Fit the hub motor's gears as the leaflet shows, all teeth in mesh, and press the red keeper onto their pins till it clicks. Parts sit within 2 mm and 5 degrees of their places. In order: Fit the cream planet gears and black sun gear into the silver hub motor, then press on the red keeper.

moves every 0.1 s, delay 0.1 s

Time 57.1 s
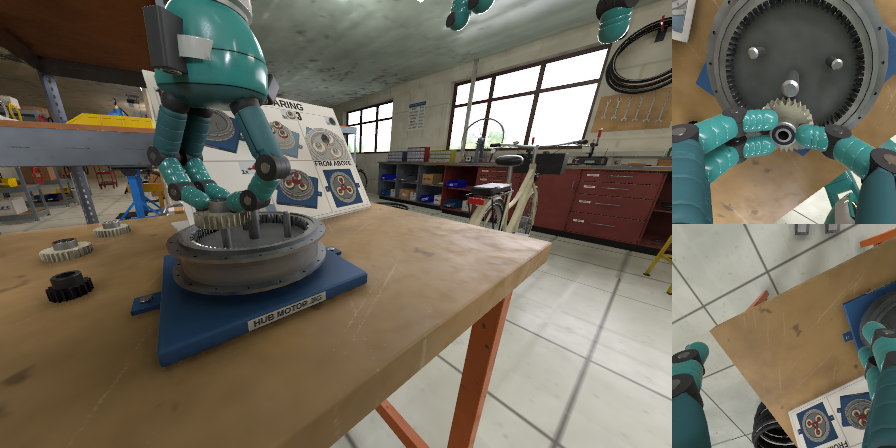C516 R545472308500600500402500478126t500425646i512574647m488574647e612446296 L476512303491600503593509465013t500517629i512487631m488486631e410444280

L500504501
L500505501
L500505500
L500505500
L500505500
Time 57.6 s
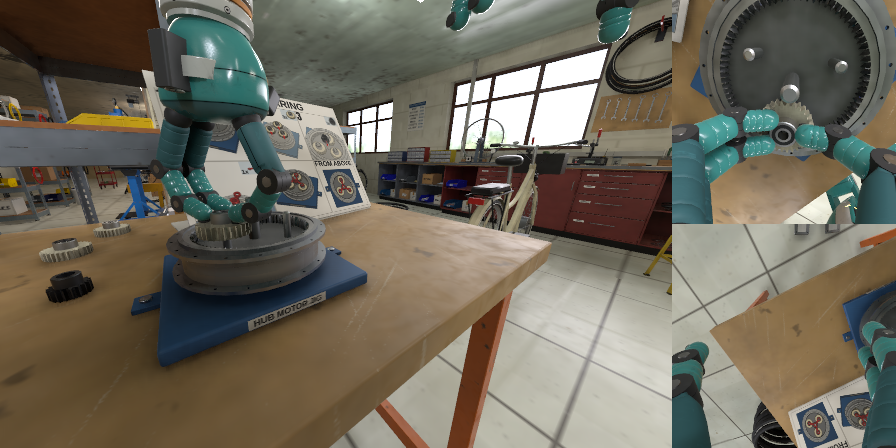C516 R549470305500600500402500478126t500425646i512574647m488574647e615445293 L479514300492600503593509465013t500517629i512488630m488486631e413445277

L500505500
L500506500
L500506500
L500506500
L500504500
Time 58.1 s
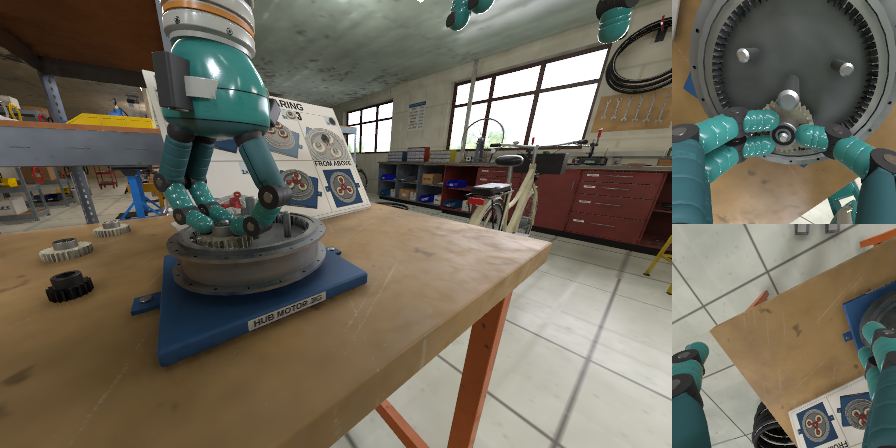C516 R545472308500600500402500478126t500425646i512574647m488574647e612446296 L476518303492600503593509465013t500517629i512488630m488486631e410448281

hold
Lt500493497m500508496
Lt500492496i500505498m500509495
Li500506498
Lt500496498i500503499m500505498
L500501500t500501500i500500499m500501500
L500500500t500502500i500498500m500498500
Lt500503500i500497500m500497500
Lt500504500i500496500m500496500
Lt500506500i500491500m500493499
Lt500506500
